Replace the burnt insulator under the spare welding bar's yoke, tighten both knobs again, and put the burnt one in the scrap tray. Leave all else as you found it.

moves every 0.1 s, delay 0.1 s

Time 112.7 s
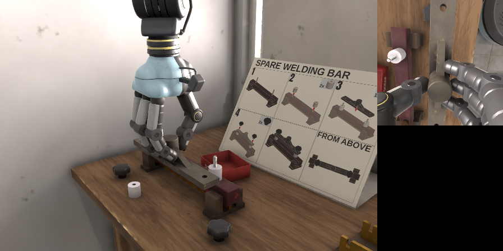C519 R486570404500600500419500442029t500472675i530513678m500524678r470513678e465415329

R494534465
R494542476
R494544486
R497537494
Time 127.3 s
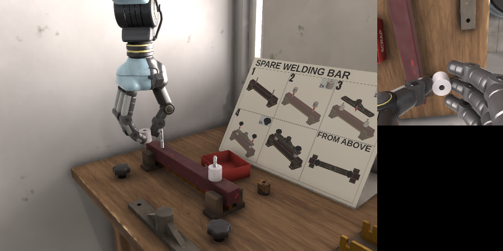C519 R473571451499600500412499453024t500477675i530519677m500525678r470519677e458437359

R513495531501497499500
R509498521501498500500
R505499510
R502500503
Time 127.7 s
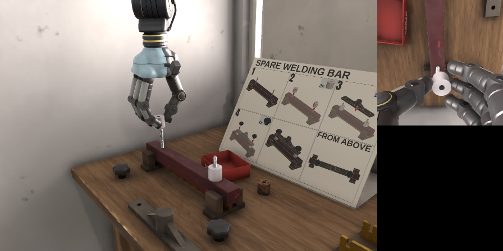C519 R478569462500600500413499450024t500477675i530519677m500525678r470519677e459444363

R500500500
hold
hold
R500501499
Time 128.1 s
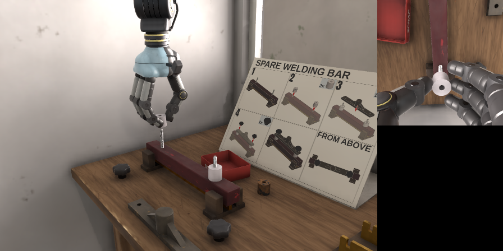C519 R479569463500600500413500450024t500477675i530519677m500525678r470519677e459444364

R499502499500500499500
R500504499
R499505499
R500506499
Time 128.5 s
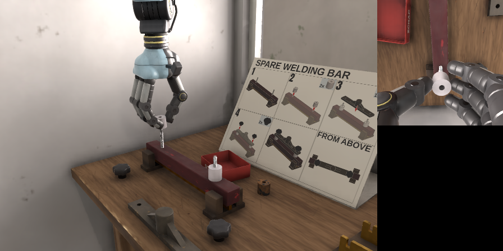C519 R479571463501600500414500450024t500477675i530519677m500525678r470519677e459444364

R500506500
R499506500
R499506500
R500506500
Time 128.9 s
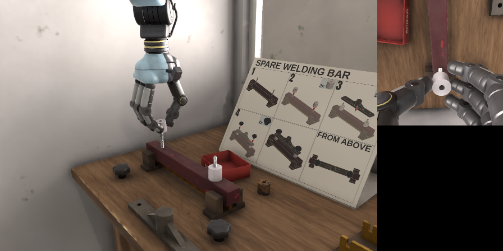C519 R478574463500600500414500450024t500477675i530519677m500525678r470519677e459446365

R500506500
R500506500
R500505500
R500505500
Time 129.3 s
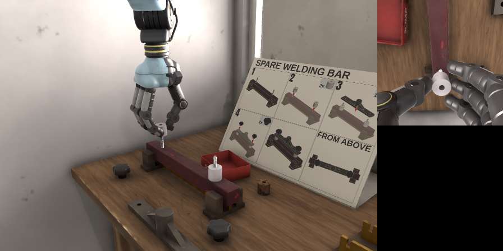C519 R479576463500600500414500450024t500477675i530519677m500525678r470519677e459448365

R500505500
R500505499
R500505499
R500506500
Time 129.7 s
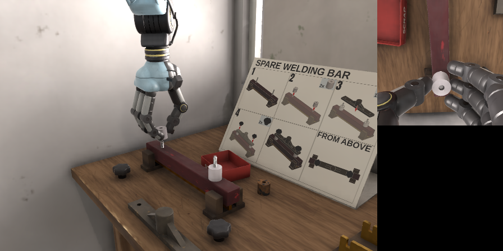C519 R479578463500600500414500450024t500477675i530519677m500524678r470519677e459448366

R500506500
R500506500
R500505500
R500505500
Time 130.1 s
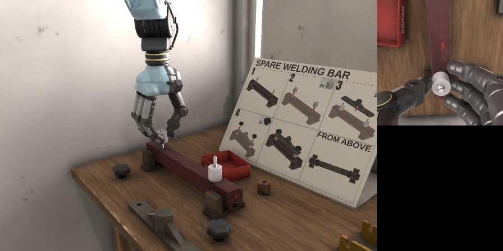C519 R479581463500600500413500450024t500477675i530519677m500524678r470519677e460450367

R500506500
R500506500
R500506500
R500505500
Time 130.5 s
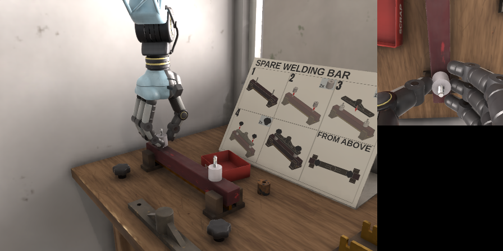C519 R479583463500600500413500450024t500477675i530519677m500524678r470519677e460451367

R500505500
R500505500
R500505500
R500504500
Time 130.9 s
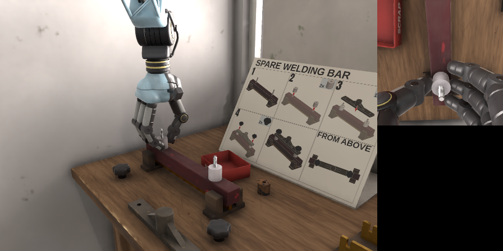C519 R479585463500600500413500450023t500477675i530519677m500524678r470519677e460453368

R500499500
hold
hold
Rt500504499m500491498
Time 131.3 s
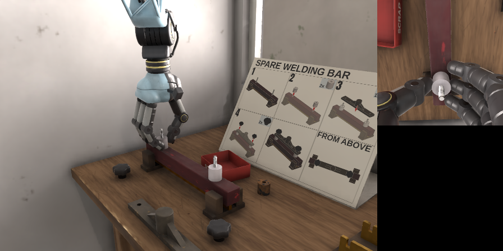C519 R479585463500600500413500450024t500477675i530519677m500524678r470519677e460453368

hold
hold
Rt500503499m500495498
R500501500500499500500t500501500m500499500
Rt500499500m500501500
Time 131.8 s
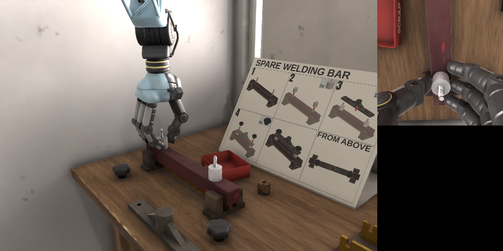C519 R479585463500600500414500450024t500477675i530519677m500524678r470519677e460453368

R500500500500500501500i500501500m500501500r500501500
Rt500499500i500502500m500501500r500502500
R500500500500501500500t500499500m500501500
Rt500496500i500505500m500504500r500505500
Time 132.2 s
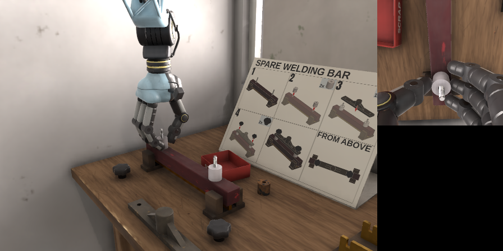C519 R479585463499600500414500449027t500475675i530520677m500526678r470520677e460453368

R499498499t500492500i500509501m500508500r500509501
R500487498t500490500i500511501r500511501
R501473497i500509501r500509501
R500464498
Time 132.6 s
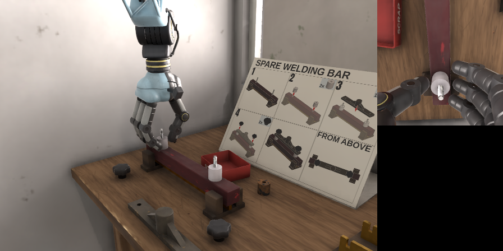C519 R479583463500600500413500450039t500469676i530528678m500532678r470527677e460452367

R499465495i500503500
R500476483500499500500r500502500
R502488469
R505496456500498500500
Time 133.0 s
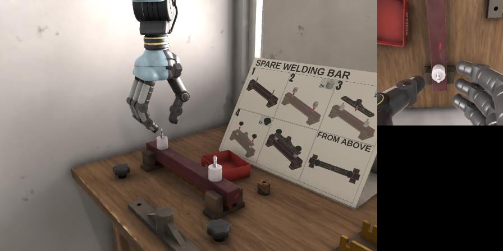C519 R479570458500600501414501449046t500465676i530533678m500534678r470533678e460439359

R505499450
R505501446499498501500
R504502445499498501500
R505505447499498501500
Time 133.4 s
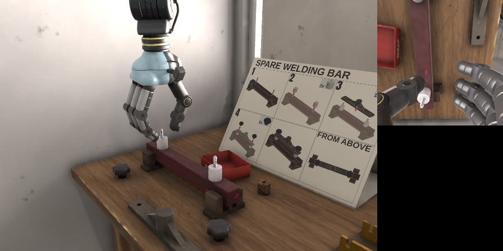C519 R480569439500600501415501447046t500465676i530533678m500534678r470534678e462429349

R506507448499498500500
R504507448499498500500
R501506447499498500500
R502507447500498501500
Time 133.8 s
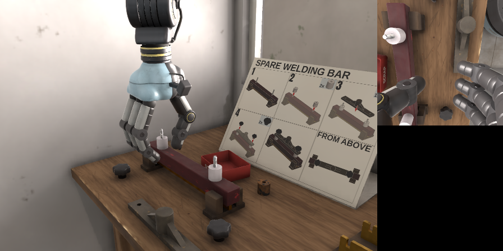C519 R482572414500600500417501445046t500465676i530533678m500534678r470534678e464418335

R504510449500498501500
R504514459
R501514472499499500500
R500509486
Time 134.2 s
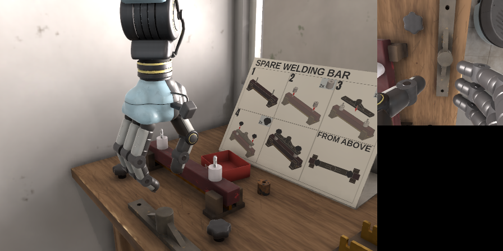C519 R483577395500600501418500443046t500465676i530533678m500534678r470534678e466415328

R500503495
hold
hold
R501510500
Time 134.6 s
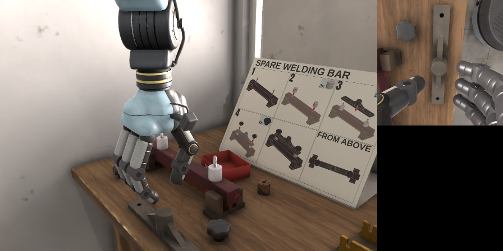C519 R483578393500600500418500442046t500465676i530533678m500534678r470534678e466415328

R503521499499500500500
R502532498
R500536499
R500533498
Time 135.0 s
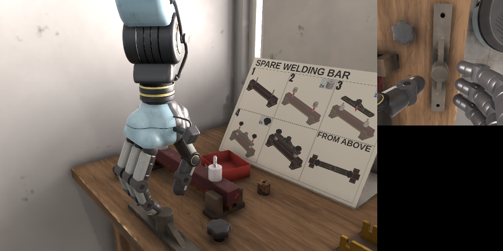C519 R484588392500600499418499442046t500465676i530533678m500534678r470534678e470423334

R501526499
R501518499
R500511500
R500505500
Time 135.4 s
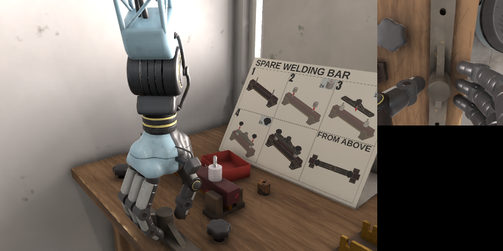C519 R484598392500600499418499442046t500465676i530533678m500534678r470534678e472427338

R500501500
hold
hold
Rt500503500i500497500m500496499r500497500
R500499500501499500500t500504500i500495500m500494499r500496500
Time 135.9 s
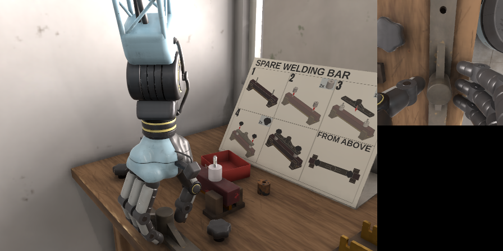C519 R484599392500600499418500442045t500465676i530533678m500533678r470533678e472428339

R500498501r500496500
R501498501500500500500t500504500i500495500m500496500r500496500
Rt500504500i500495500m500496500r500496500
Rt500504500i500495500m500496500r500496500
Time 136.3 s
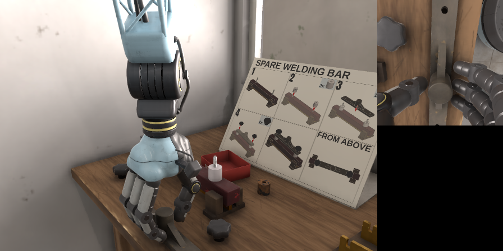C519 R485599392500600500419500442036t500469675i530528678m500528678r470529678e472428338

Rt500504500i500495500m500501500r500496500
Rt500504500i500495500m500501500r500496500
Rt500499500i500495500r500496500
Ri500495500r500496500
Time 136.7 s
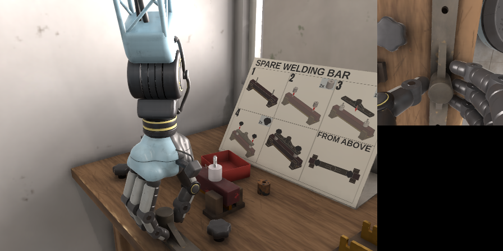C519 R485599392500600500419500442033t500472676i530521678m500528678r470524678e472428338

Ri500495500r500496500
Ri500495500r500496500
Ri500495500r500496500
Ri500495500r500496500
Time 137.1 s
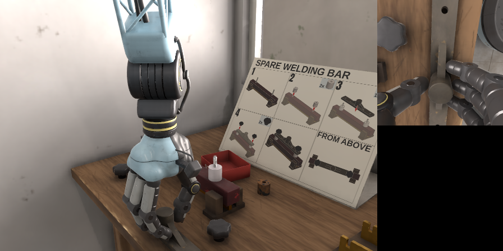C519 R485599392500600500419500442035t500470676i530517678m500528678r470520678e472428338

Ri500501500r500496500
Rr500496500
Ri500501499r500496500
Ri500499500r500501500
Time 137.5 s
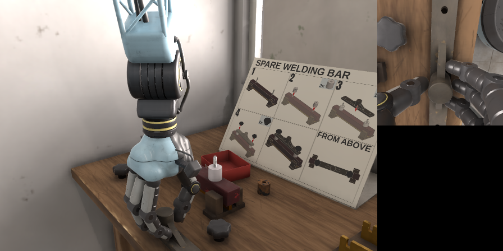C519 R484599392500600500419500442035t500470676i530517678m500528678r470516678e472428338

Rt500510497i500494498m500495499r500496498
Rt500520493i500489496m500490497r500491496
Rt500527489i500485494m500486496r500486494
Rt500524490
Rt500524490i500485494m500486496r500486495
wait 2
R500485501
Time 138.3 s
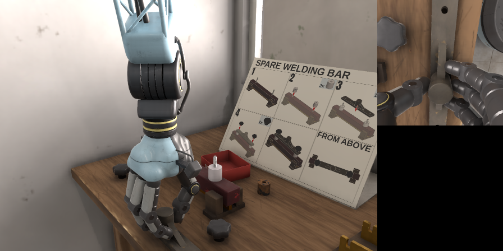C519 R485599392500600500419500442029t500474675i530515677m500526677r470514677e472428338

R501469503
R503452511
R504441519
R506445531
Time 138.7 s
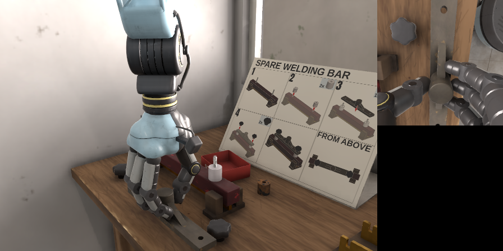C519 R486583396500600500419500442029t500474675i530515678m500526678r470515678e469420331

R507454539
R509466545
R511473547
R511478550
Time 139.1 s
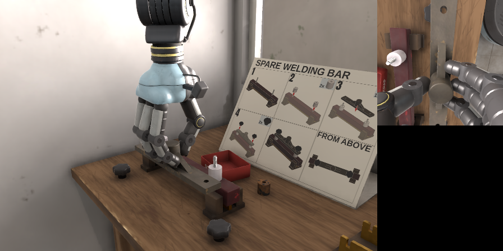C519 R489569412500600499419499442029t500474675i530514678m500526678r470515678e467418331

R511482554
R510489553
R509495547
R506502531
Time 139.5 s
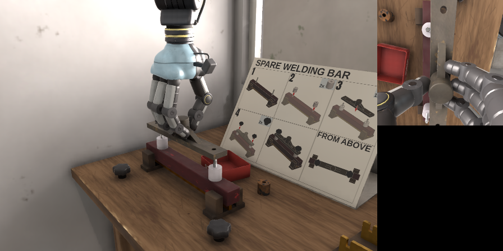C519 R494565436499600499419499442029t500474675i530514678m500526678r470515678e469430344

R503506516
R502504504
hold
hold
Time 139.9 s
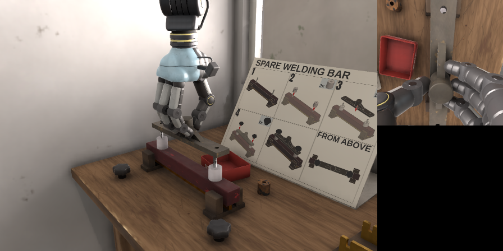C519 R495568440500600499419499442029t500474675i530514678m500526678r470515678e470434347

hold
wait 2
R499496500
R497497501501501500500
R497499501
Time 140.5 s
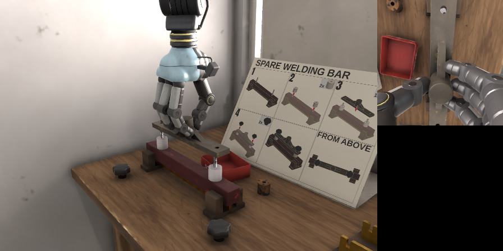C519 R495568440500600500419500442029t500474675i530514678m500526678r470515678e469434347

R497500500t500524491r500485494
R499502500
R499502500
R499502499
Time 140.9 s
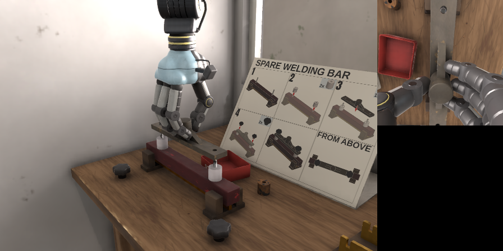C519 R494569440500600500418500443029t500474675i530514678m500526678r470515678e469435348

R499502499
R499502499
R500501500
R500501500
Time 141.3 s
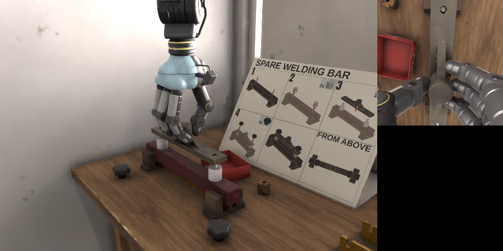C519 R494572440500600500418500443029t500474675i530514678m500526678r470515678e470436348

R500501500
R500502500
R499502500
R499502500
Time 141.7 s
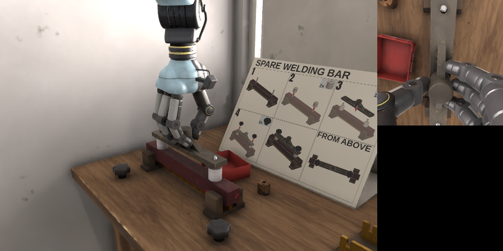C519 R494575440500600500418500443029t500474675i530514678m500526678r470515678e470438349

R499502500
R499496499
hold
R499496500
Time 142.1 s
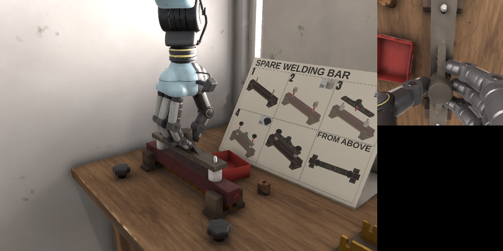C519 R494575440500600501418500443029t500474675i530514678m500526678r470515678e470438349

hold
hold
R500496500
R500499500t500519493i500489496m500489497r500488495
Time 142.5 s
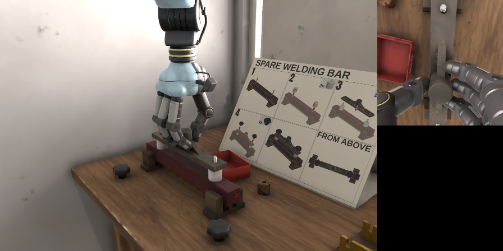C519 R494575440500600501418500443029t500474675i530514678m500526678r470515678e470438349

Rt500507498i500496499m500496499r500495498
R499499500499500499500t500499500i500501500m500501500r500501500
hold
R499499499i500501500m500501500r500501500
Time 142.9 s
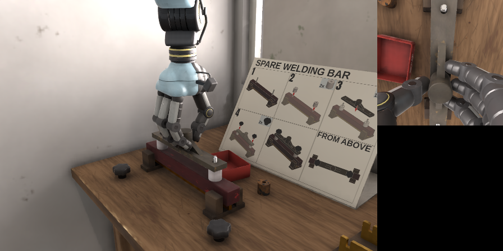C519 R494575440500600500418500443032t500472676i530515678m500527678r470516678e470438350

Rt500500499i500501500m500501500r500501500
Rt500498500i500503500m500503500r500503500
Rt500494500i500508500m500506500r500508500
R499499500t500489500i500515500m500509500r500514500
